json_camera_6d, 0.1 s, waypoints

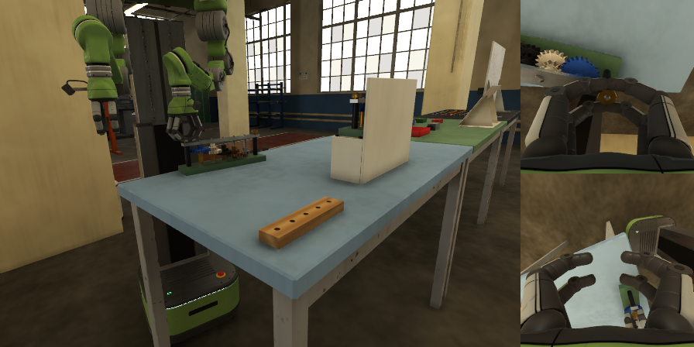R -418 -109 794, 3 96 28, -40 -24 88, 35, tips 18 -26 130, 18 25 131, -18 25 131, -18 -25 131. L -251 -106 966, 3 96 27, -69 22 -69, 0, tips 19 6 130, 18 -5 130, -18 -4 130, -18 5 130. Base. Camera 1118, -3 -96 -27
{"right": {"position": [-0.418, -0.109, 0.794], "rotation": [-0.916, 0.141, -0.376, -0.400, -0.239, 0.885], "gripper": 0.035, "thumb": [0.018, -0.026, 0.130], "index": [0.018, 0.025, 0.131], "middle": [-0.018, 0.025, 0.131], "ring": [-0.018, -0.025, 0.131]}, "left": {"position": [-0.251, -0.106, 0.966], "rotation": [0.726, 0.163, -0.668, -0.687, 0.216, -0.694], "gripper": 0.000, "thumb": [0.019, 0.006, 0.130], "index": [0.018, -0.005, 0.130], "middle": [-0.018, -0.004, 0.130], "ring": [-0.018, 0.005, 0.130]}, "base": [0.000, 0.000, 0.000]}

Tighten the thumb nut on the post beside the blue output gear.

{"right": {"position": [-0.417, -0.109, 0.794], "rotation": [-0.916, 0.140, -0.377, -0.400, -0.239, 0.885], "gripper": 0.034, "thumb": [0.018, -0.026, 0.130], "index": [0.018, 0.025, 0.130], "middle": [-0.018, 0.026, 0.131], "ring": [-0.018, -0.025, 0.131]}, "left": {"position": [-0.251, -0.106, 0.966], "rotation": [0.486, 0.220, -0.846, -0.873, 0.157, -0.462], "gripper": 0.000, "thumb": [0.019, -0.002, 0.124], "index": [0.018, 0.009, 0.121], "middle": [-0.018, 0.009, 0.121], "ring": [-0.018, -0.009, 0.121]}, "base": [0.000, 0.000, 0.000]}
